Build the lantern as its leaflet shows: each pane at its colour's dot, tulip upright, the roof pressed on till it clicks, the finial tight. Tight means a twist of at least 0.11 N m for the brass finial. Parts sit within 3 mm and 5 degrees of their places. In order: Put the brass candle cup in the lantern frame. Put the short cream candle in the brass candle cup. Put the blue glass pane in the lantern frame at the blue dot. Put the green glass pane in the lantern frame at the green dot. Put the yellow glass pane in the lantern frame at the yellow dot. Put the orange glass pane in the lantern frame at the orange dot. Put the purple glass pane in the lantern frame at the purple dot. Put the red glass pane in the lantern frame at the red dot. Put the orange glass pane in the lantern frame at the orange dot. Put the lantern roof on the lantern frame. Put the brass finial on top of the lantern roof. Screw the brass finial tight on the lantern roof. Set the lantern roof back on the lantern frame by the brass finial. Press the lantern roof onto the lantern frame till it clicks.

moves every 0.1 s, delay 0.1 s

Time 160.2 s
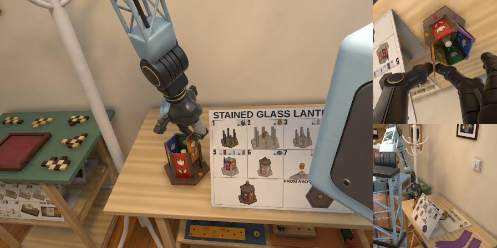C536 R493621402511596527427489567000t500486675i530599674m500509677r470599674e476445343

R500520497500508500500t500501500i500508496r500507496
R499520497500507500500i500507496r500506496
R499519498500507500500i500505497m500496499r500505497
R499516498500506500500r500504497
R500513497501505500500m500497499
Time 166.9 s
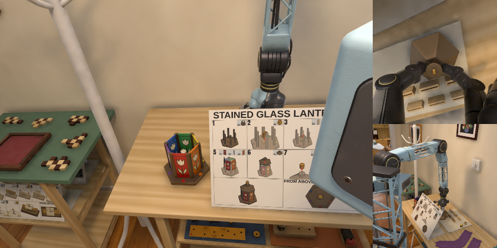C536 R559651437497600502416497555028t500472676i530624658m500523679r470624658e561468405

R498488497t500524490i500492506m500465483r500492506
R491478499t500523491i500492506r500492506
R482469502i500492506r500492506
R469466504i500492505r500492505
R458468505500499500500i500492505r500492505
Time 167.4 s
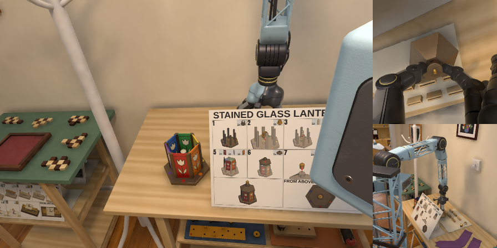C536 R556644437497600502416496555025t500474675i530612667m500522678r470612667e558460404

R451472505i500493504r500492505
R450475506500499500500i500493504r500492505e459494487
R449476504i500494503r500493504e460494485
R448476500500499500500
R449475494i500496502
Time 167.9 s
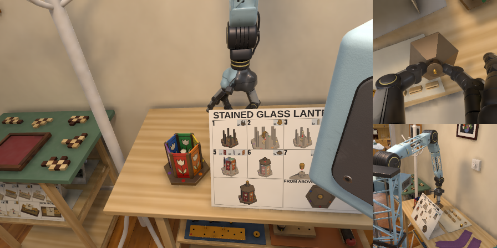C536 R532629440496600502416496554025t500474675i530601674m500522678r470600674e538450396

R450474488500499500500
R452475481500499500500i500496501r500498500
R454476476
R457478470500499500500r500498501
R460479464
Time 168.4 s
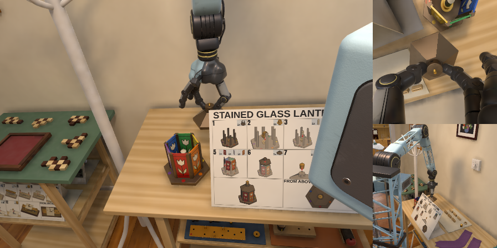C536 R508617434496600502415496552025t500474675i530595676m500522678r470596676e519440384

R463480460500499500500
R465482457
R468492460500499499500
R473507466
R480520476500499500500
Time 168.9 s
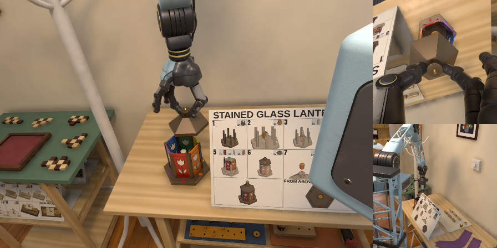C536 R489608416497600502414496551025t500474675i530595676m500522678r470595676e505430369

R489525487e496526511
R496523495e500525514
R499517497e505520515
R500510498e509513515
Re510508513
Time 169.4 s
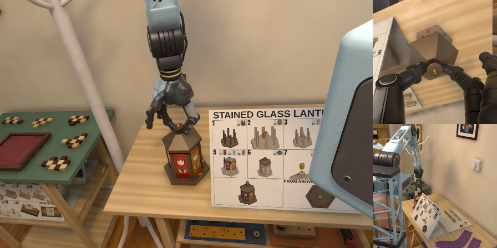C536 R483618410497600502414496550025t500474675i530595676m500522678r470595676e499439368

hold
R499500498
hold
hold
R500501499500500501500
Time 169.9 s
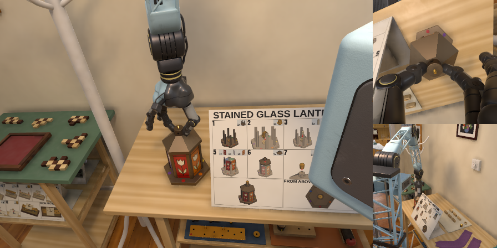C536 R483619410496600502414496550025t500474675i530595676m500522678r470595676e499440369

R500502500501501502500
R501502501501501503500
R501501500501501503500
R500501499
hold
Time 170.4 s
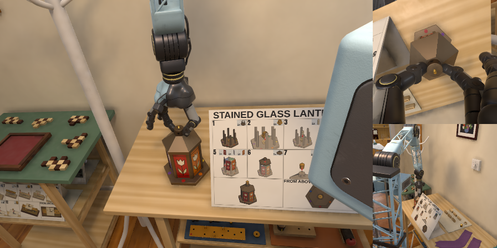C536 R483620410493600503414493551025t500474675i530595676m500522678r470595676e503440372

hold
hold
hold
hold
hold
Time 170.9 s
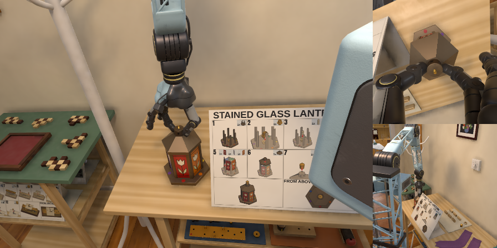C536 R483620410493600503415492551025t500474675i530595676m500522678r470595676e504440373

R500502498
R500504499
R500505499
R500505499
R500505498
R500505498
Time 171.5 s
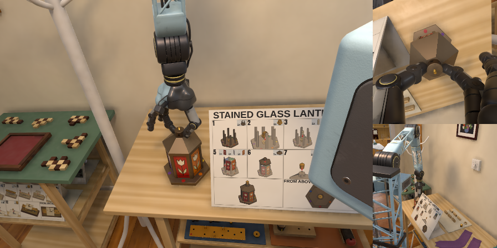C536 R483622411493600503415492551025t500474675i530595676m500522678r470595676e504442374

R499504499
R499504499
R499504499
hold
hold
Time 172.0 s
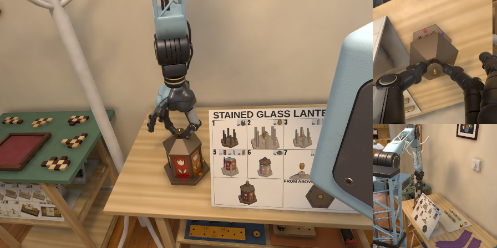C536 R483623411493600503415492551025t500474675i530595676m500522678r470595676e503443374

R500503498
R500501498
R499500498
R499499498
R499498498
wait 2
R499499499t500511497m500481493
R499500499t500501500m500499500
Rt500499500m500501500
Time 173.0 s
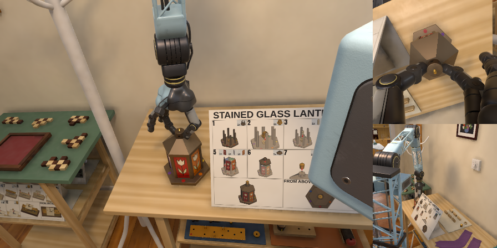C536 R483623411493600503415492551025t500474675i530595676m500522678r470595676e503443374

hold
Rt500500499m500500499
Rt500500499i500502499m500501500r500502499
Rt500496500i500504498m500506500r500504498
Rt500493500i500516492m500508500r500516491
Rt500492500i500520489r500517490
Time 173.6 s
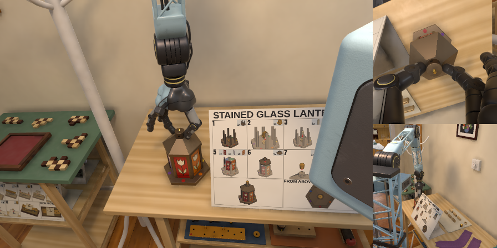C536 R483623411493600503415492551034t500469675i530597674m500527678r470598675e503443374

Rt500496500i500516490r500516490
R500496498t500500501i500514490m500501500r500514489
R500487498i500510492r500511491
R500475499t500502500i500507494r500508493
R501464500
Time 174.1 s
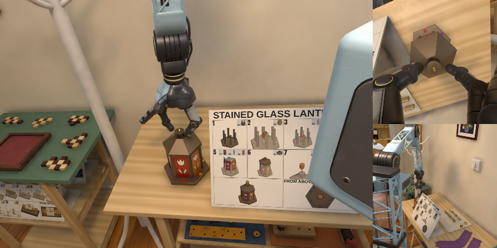C536 R483619411492600503415492551044t500465676i530622659m500532678r470621660e504440373

R508459504500498499500t500503500i500503497m500497500
R520462513500494499500t500503500m500495499
R533475520499491499500t500509498i500502498m500485496r500496504
R542494527499488499500t500502500i500505495m500499500r500501500
R546510529499487499500i500505496
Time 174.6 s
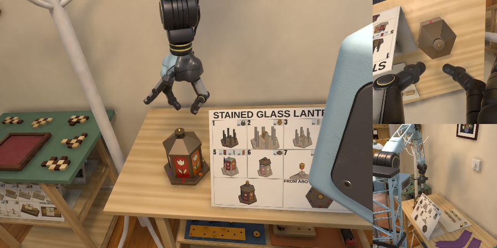C536 R493602417493600502410493543029t500471675i530619662m500523676r470623658e512425371

R546517530500487499500i500508493
R545519529500487499500i500505496
R546519527500487499500i500503497r500502498
R548520525500487499500e544527533
R549519522500487499500e546526530
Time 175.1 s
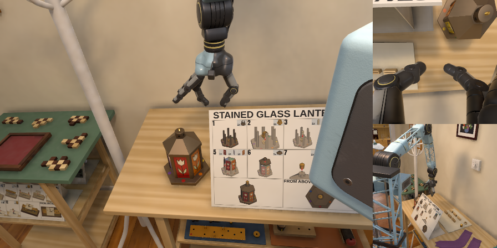C536 R517611432495600500402495520035t500470676i530624658m500528678r470623659e531432386

R550518521501487499500e547526528
R550517521501487500500e548526525
R550518521501487500500e548527523
R550519518500486499500e548529521
R550519515501486499500
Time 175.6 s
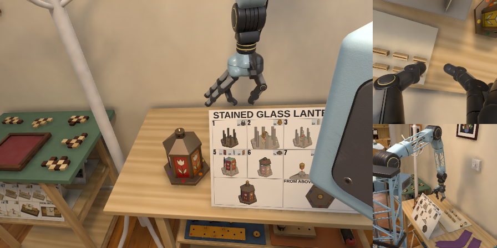C536 R542620443496600499400495497035t500470676i530625657m500528678r470623659e551441397

R550519513501487499500
R551519511501487499500
R552518510501487499500r500503497
R554519507501487499500
R554518504501487499500
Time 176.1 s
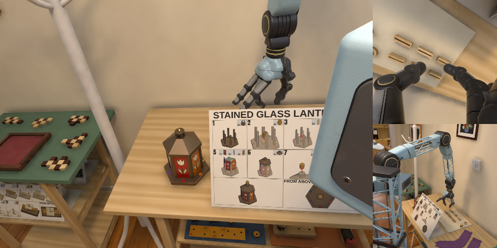C536 R569630450498600499404497473035t500470676i530625657m500528678r470623659e572451403

R554519500501487499500
R555519499501487499500
R555519498501487499500
R554518498501487499500
R550516497501488500500
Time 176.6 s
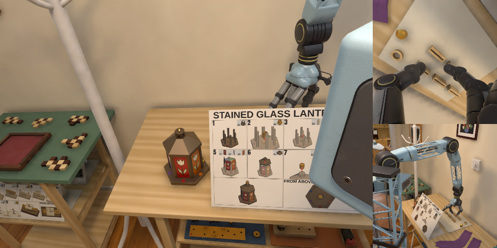C536 R597640450499600499413499451035t500470676i530625657m500528678r470622659e595460404

R546515496501489500500e541529496
R540514496501491499500e535527495
R532515497501492499500e528529496
R523514498501495499500e523527496
R514512498501497500500e517527498
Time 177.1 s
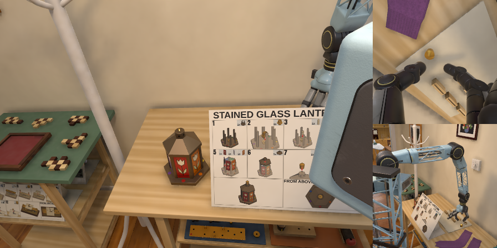C536 R618647449500600500423500436035t500470676i530625657m500528678r470622659e613468402

R506508499e511523499
R501504499
hold
hold
hold
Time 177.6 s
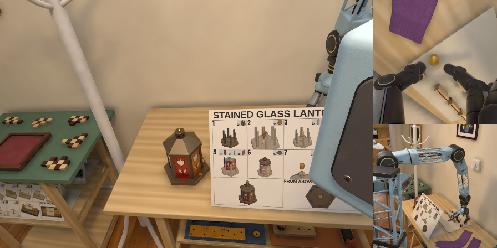C536 R620650449500600500424500435035t500470676i530625657m500528678r470622659e616472401

R500506498
R500513499
R500518498500499500500
R500517499t500502500m500498500r500502498
R500514498t500505500m500495500
R500510499
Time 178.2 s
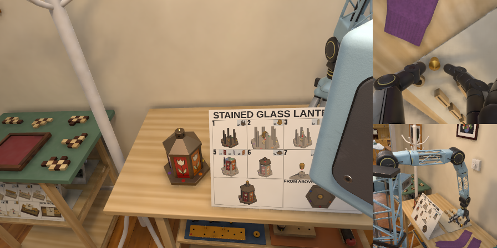C536 R620656449500600500425500434035t500470676i530625657m500528678r470622659e616478401

Rt500505500m500495500r500503497
Rt500505500m500495500
Rt500505500m500495500
Rt500501500m500498499
Rt500503498i500497503m500493497r500502498
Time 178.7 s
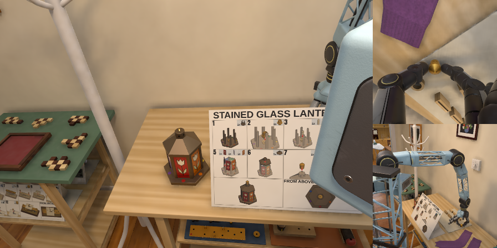C536 R621659449500600500424500434023t500476676i530625657m500522679r470621660e616480401

Rt500507497i500493506m500488495r500498502
R499500499t500508497i500493506m500487495r500494505
Rt500508497i500492506r500492506
Ri500492506r500492506
R499499499i500492506r500494504
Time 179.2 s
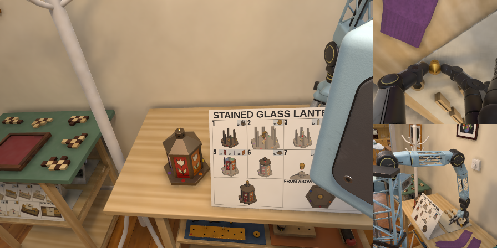C536 R621659449500600500424500434021t500476675i530617663m500521677r470616665e616481401

Ri500492505r500494504
Ri500492505r500495503
Ri500492505r500495503
Ri500492505r500495503
hold
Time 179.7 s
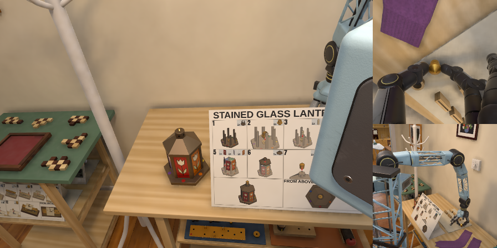C536 R620659449500600500424500434021t500477675i530605671m500521677r470606671e616480401

R499495499r500496502
R498485499
R492473500500499500500
R484463500500497500500r500497501
R472460503500494500500
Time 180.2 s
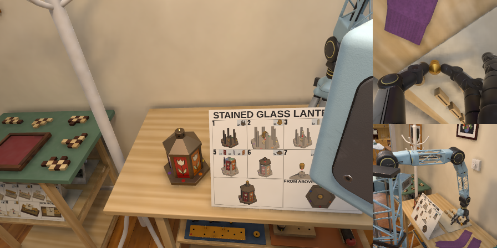C536 R620653450500600500425500434021t500477675i530600675m500521677r470601674e616475401

R461462506500491499500r500497501
R453469508499489499500r500496501
R449474509499488500500
R448477509500488500500
R448478508500488500500
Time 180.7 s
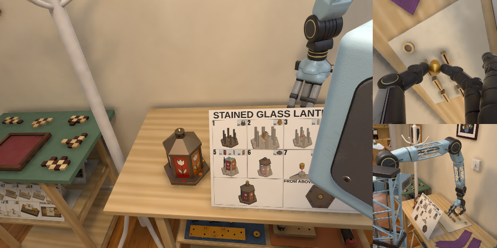C536 R600636454500600500436500423021t500477675i530600675m500521677r470595676e603459403

R447479506500487500500
R446480503500487500500
R446479501500487500500e475497501
R445477500500487500500e475498501
R445477498500487500500e478498500
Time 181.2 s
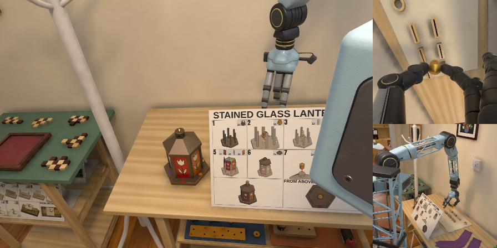C536 R574625457500600500455500411021t500477675i530600675m500521677r470595676e586450403

R447477495500487500500e481497499
R448477491500487500500e482495498
R448475488500487500500e482493497
R448475484500487500500e482493496
R449476481500486500500e483492495
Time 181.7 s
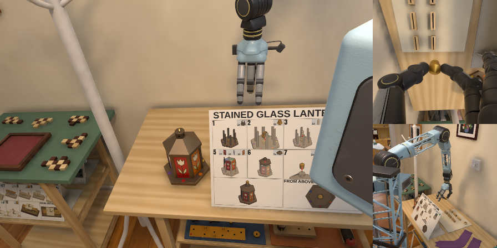C536 R547613455500600500476500403021t500477675i530600675m500521677r470595676e570441400

R450477478500486500500
R450477475500487500500
R452477471500487500500
R456478466499487500500
R458478463499487500500
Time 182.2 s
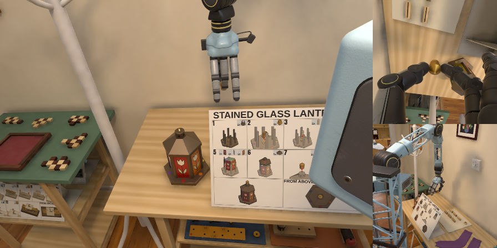C536 R521601445500600501500501400021t500477675i530600675m500521677r470595676e555430394

R460479461500488500500
R461479461500488500500
R462479460500488500500
R462480460500487500500e488490490
R461482461500487500500
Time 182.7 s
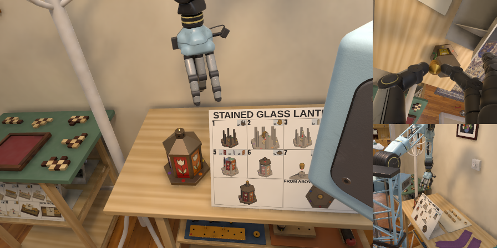C536 R501590427500600501522501402021t500477675i530600675m500521677r470595676e544419384

R463497463499489499500
R469518467499491499500
R479537476499493500500
R490544488
R498542496
